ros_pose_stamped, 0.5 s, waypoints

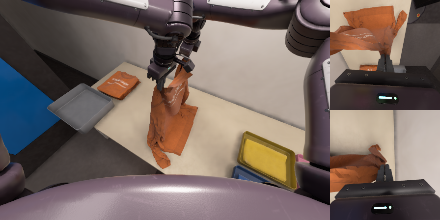R 695 -117 498, 40 -5 -91, 80 -46 38, 2. L 479 14 499, 7 12 -99, -81 58 1, 2. Base. Head 0 55. Camera 122 -5 841, 57 0 -82, 0 -100 0
right_pose: {position: {x: 0.6949, y: -0.1170, z: 0.4979}, orientation: {x: 0.838, y: 0.504, z: 0.162, w: 0.130}}
right_gripper: {position: 0.0020}
left_pose: {position: {x: 0.4791, y: 0.0141, z: 0.4989}, orientation: {x: -0.455, y: 0.888, z: 0.037, w: 0.059}}
left_gripper: {position: 0.0023}
base: {forward: 0.0000, left: 0.0000, turn_left: 0.000}
head: {pan: -0.001, tilt: 0.961}

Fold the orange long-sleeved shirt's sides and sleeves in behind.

right_pose: {position: {x: 0.6984, y: -0.1185, z: 0.4966}, orientation: {x: 0.838, y: 0.504, z: 0.164, w: 0.130}}
right_gripper: {position: 0.0004}
left_pose: {position: {x: 0.4828, y: 0.0129, z: 0.4980}, orientation: {x: -0.455, y: 0.888, z: 0.037, w: 0.060}}
left_gripper: {position: 0.0015}
base: {forward: -0.0301, left: -0.0379, turn_left: 0.000}
